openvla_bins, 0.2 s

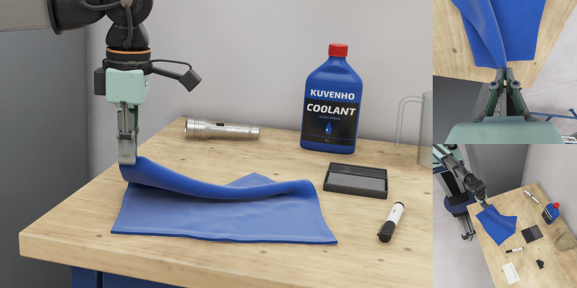R -134 14 889, -5 95 31, -5 31 -95, 4. Camera 381, 5 -95 -30

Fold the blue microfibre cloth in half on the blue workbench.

126 145 120 128 127 128 7
